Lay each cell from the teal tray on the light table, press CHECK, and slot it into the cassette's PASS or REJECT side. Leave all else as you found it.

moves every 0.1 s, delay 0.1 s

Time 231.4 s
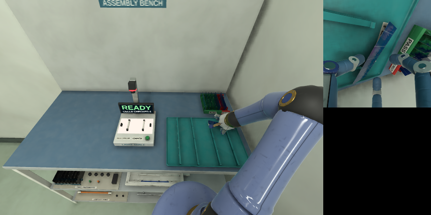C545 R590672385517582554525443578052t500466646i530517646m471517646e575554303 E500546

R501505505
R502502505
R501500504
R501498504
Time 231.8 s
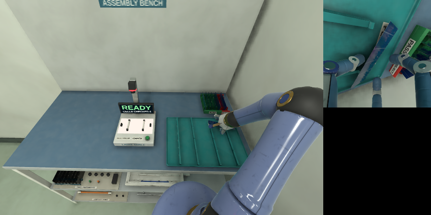C545 R591674387517582554525443578052t500466646i530517646m471517646e576556305 E500546

R501496503
R501495502
R500495502
R500496501
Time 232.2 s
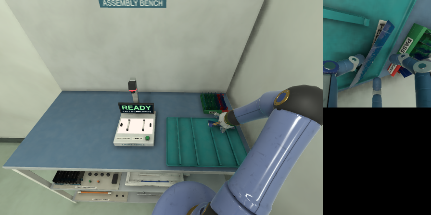C545 R591672388517582554525443578052t500466646i530517646m471517646e574555306 E500546

R500498500
hold
hold
R500499502499500500500
R501498505497500501500
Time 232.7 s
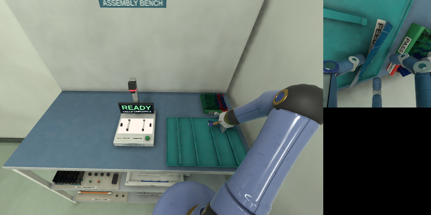C545 R591672389517582554524443578052t500466646i530517646m471517646e573555306 E500546

R501499506494499502500
R502496507494499502500
R502494508494500502500
R502495508494501501500e459505522
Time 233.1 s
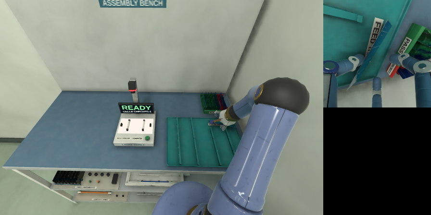C545 R592671391514586549525449582052t500466646i530517646m471517646e563554312 E500546

R501497508494500501500
R501497507494500501500
hold
R501500501
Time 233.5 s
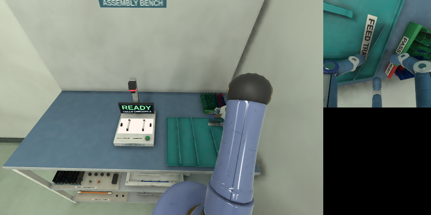C545 R593669394512590541526457586052t500466646i530517646m471517646e550557320 E500546

hold
hold
R499501498t500502500i498499500m502499500
R499502497t500505500i496498500m504498500
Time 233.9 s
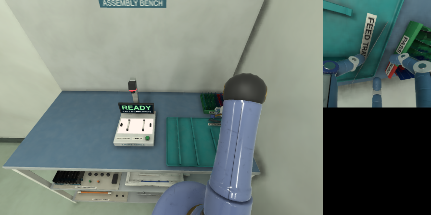C545 R593669394512591541527458587052t500466646i530517646m471517646e549557321 E500546

R499503496i496498500
R499503496t500505500i496498500m504498500
R499502496t500505500i496498500m504498500
R499502497t500505500i496498500
